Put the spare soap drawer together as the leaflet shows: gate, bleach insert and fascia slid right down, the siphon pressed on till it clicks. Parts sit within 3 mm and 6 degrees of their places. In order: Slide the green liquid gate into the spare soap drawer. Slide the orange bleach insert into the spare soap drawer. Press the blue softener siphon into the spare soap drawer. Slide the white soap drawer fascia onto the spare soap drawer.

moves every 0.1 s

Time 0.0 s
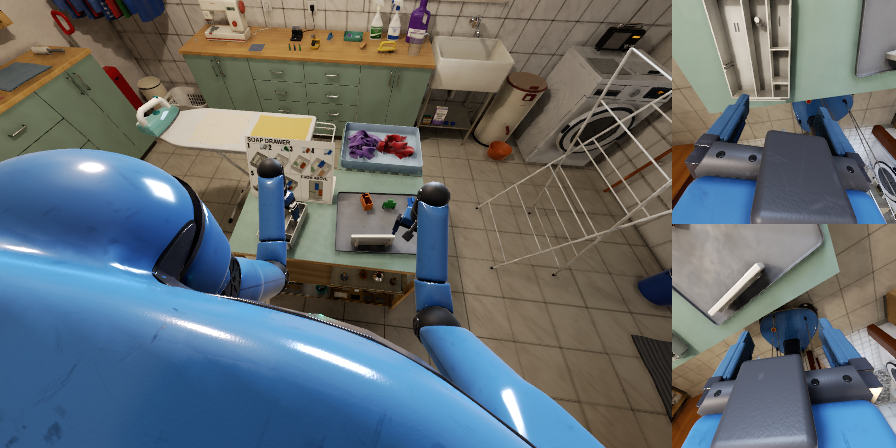C559 R567678344500600500589500455094e560644268 L453687375500600500589500455094e458652299

hold
B501501504
B505505514
B510510527
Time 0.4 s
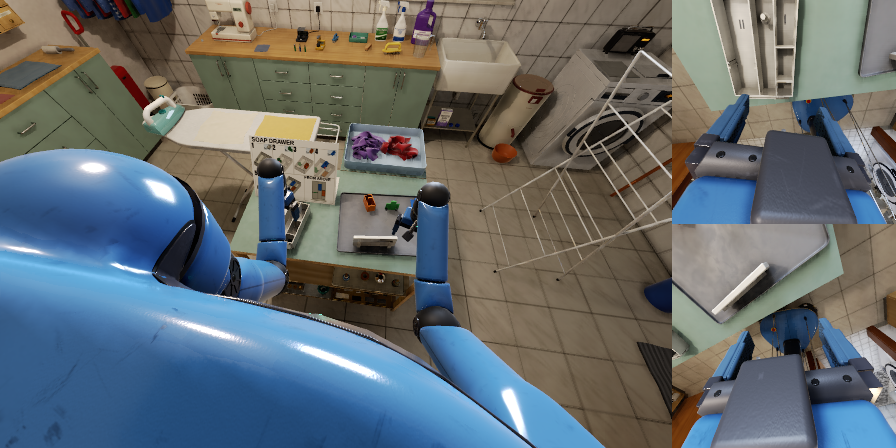C559 R566678345500600501589500455094e560644268 L453686376500600500589500455094e459652300

B515515540
B518519552
B521523561
R498500502 B523525567
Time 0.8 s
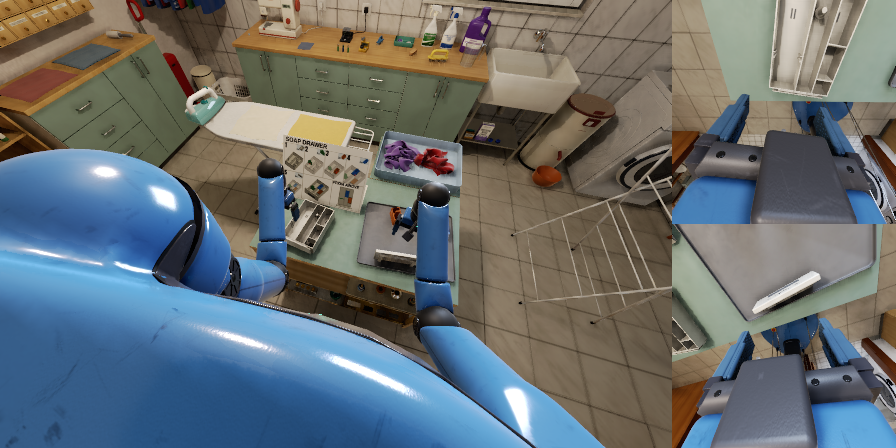C559 R566678344500600500589500455094e561644264 L453687375500600500589500455094e460652297

B525527572
B525527574
B524526572
B523525568
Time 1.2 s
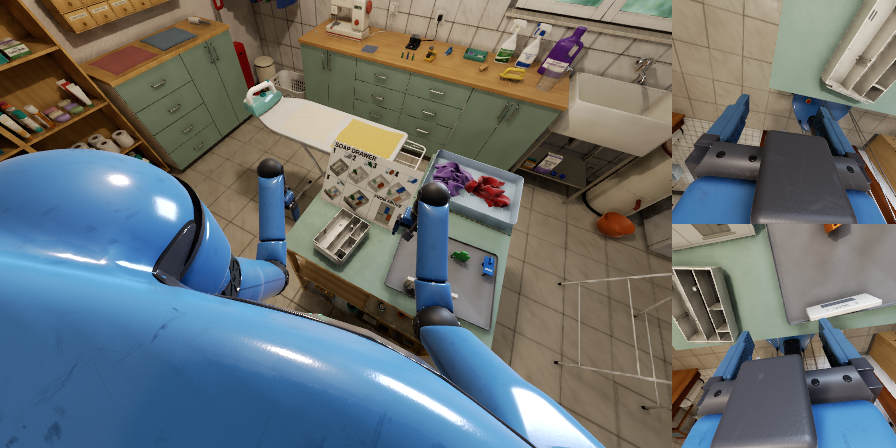C559 R567678344500600500589500455094e562644264 L453687375500600500589500455094e461652298

B521523561
B518519552
B514514541
B510510529
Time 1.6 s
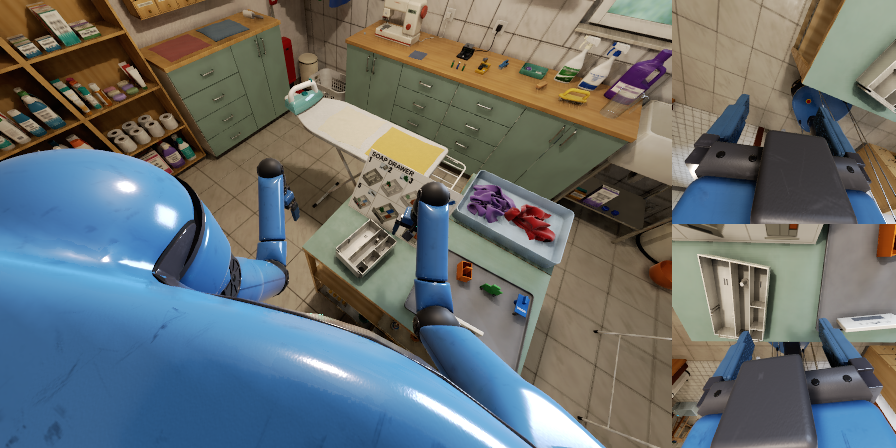C559 R567678343501600500589499455094e562644265 L453688374501600500589499455094e460651297

B505505515
hold
hold
hold
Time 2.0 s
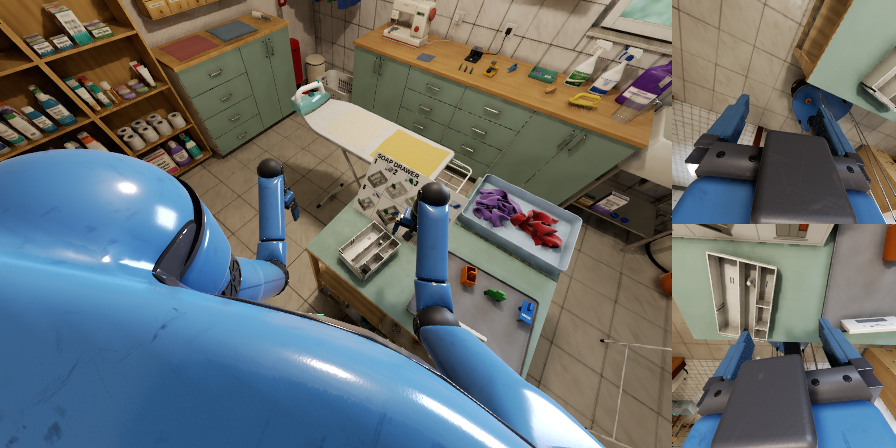C559 R567678344500600500589500455094e560644268 L453687375500600500589500455094e458652299

hold
hold
hold
hold
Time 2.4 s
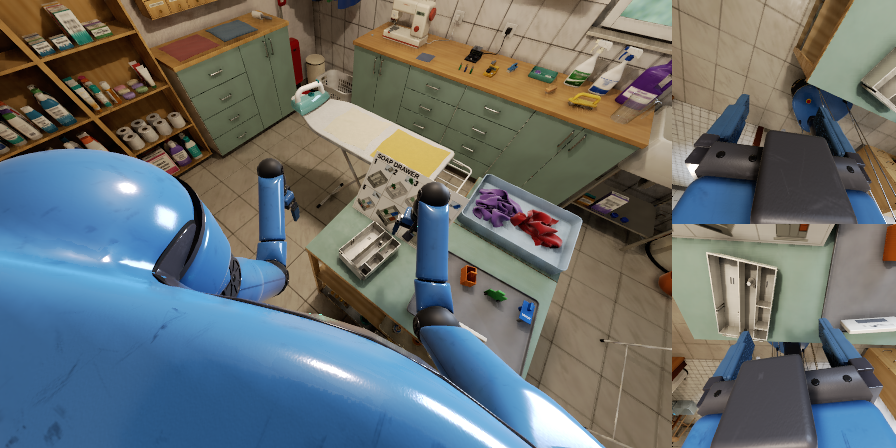C559 R567678344500600500589500455094e561644267 L453687375500600500589500455094e459652298

hold
hold
R501500499 L501500499
R500505500e500505500 L500505500e500505500
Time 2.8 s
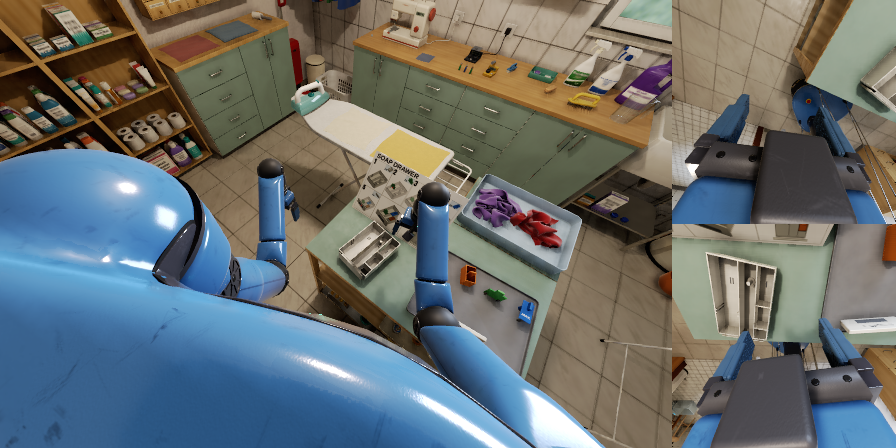C559 R567678344500600500589500455094e560644268 L453687375500600500589500455094e458651299

R499514500e500514500 L499514500e500514500
R499521500e500520500 L499521500e500520500
R500525500e500522499 L500525500e500521499
R500524500e500521499 L500524500e500521499
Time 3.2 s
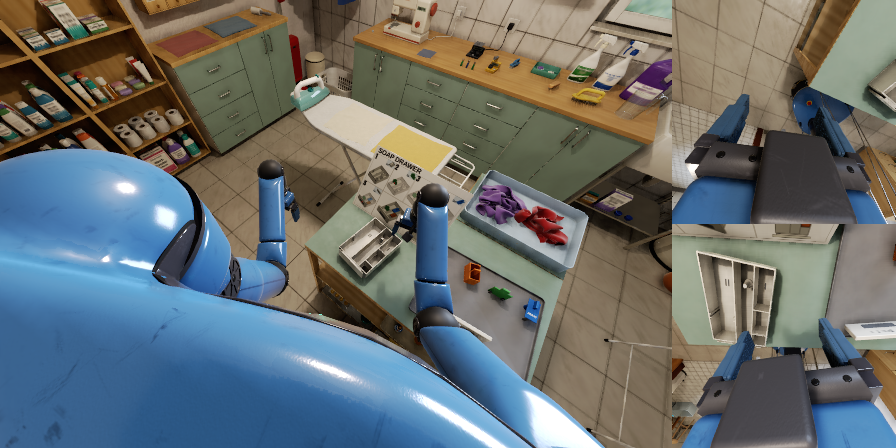C559 R567680344500600500589500455094e560643267 L453689375500600500589500455094e459651298

R501521500e500521500 L501521500e500521500
R500520500e500521500 L500520500e500521500
R500518500e500520501 L500517500e500520501
R500511500e500517501 L500511499e500517502
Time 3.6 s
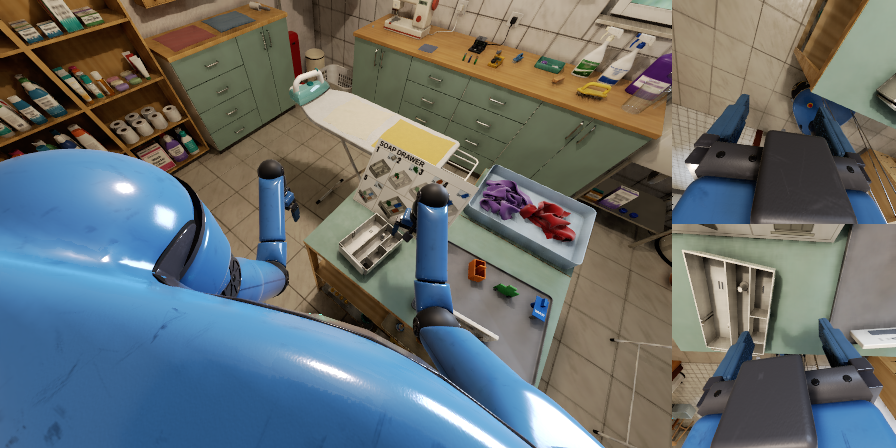C559 R567679344500600500589500455094e560643267 L453688375500600500589500455094e458651298

R500503500
L500500500
hold
hold
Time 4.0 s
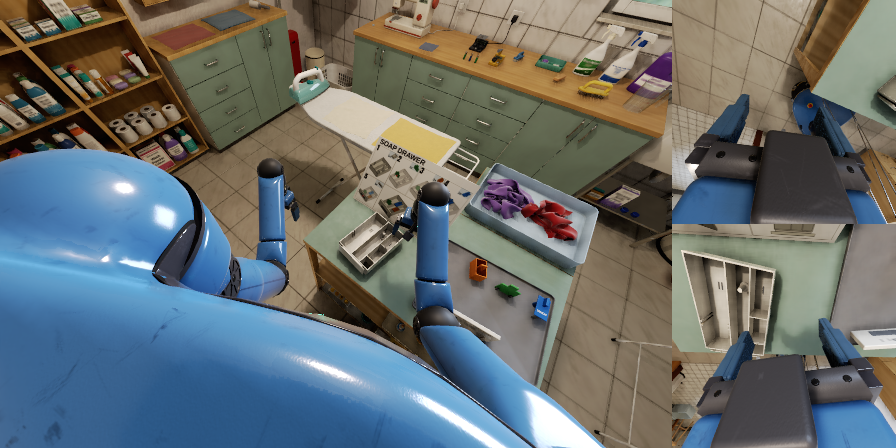C559 R567678344500600500589500455094e560644268 L453687375500600500589500455094e459652299

hold
R507502497500497500460
R514505494500493500460
R523507490500490500460
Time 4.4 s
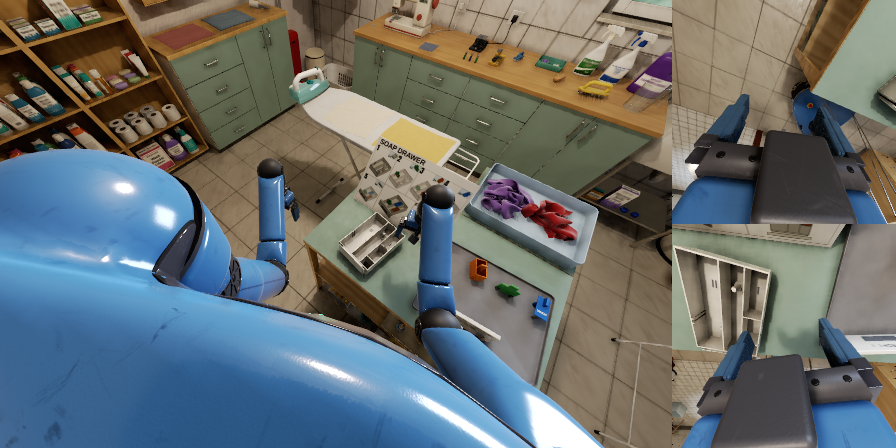C559 R571679342500600500592500461094e562644266 L453687375500600500589500455094e459652298

R530508486500487500500
R535508484500484500500
R539508484500483500460
R540507483500482500472
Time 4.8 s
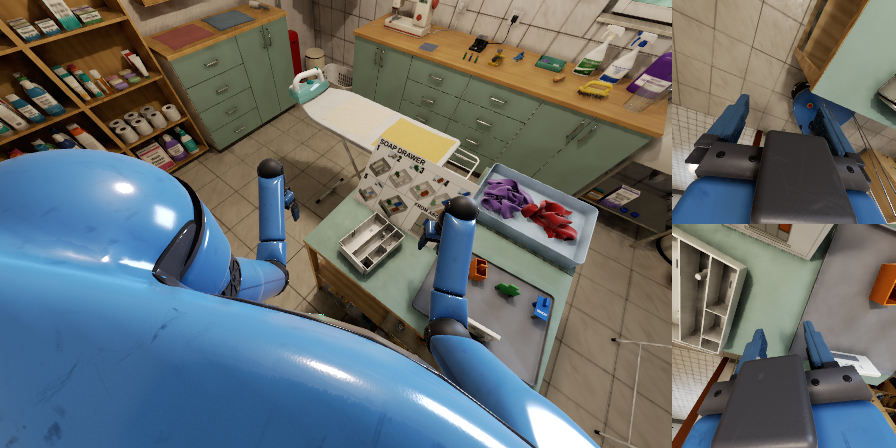C559 R587683335499600500599501484047e566647261 L453687375500600500589500455094e458652299

R540506483500482499500
R541506484500482499500
R541506484500482500500
R541505483500482500500
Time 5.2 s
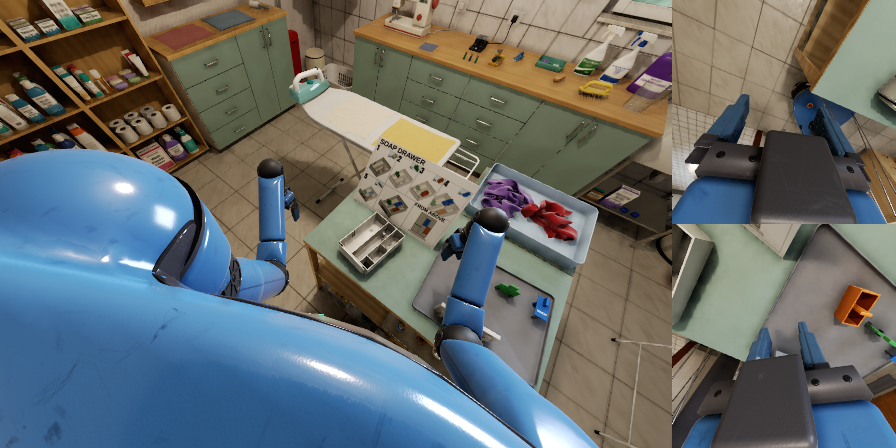C559 R605686328499600500599501512040e572647258 L453687375500600500589500455094e459652299

R542504483500482499500
R542503483500482499500
R542503483500482499500
R541503483500482499500
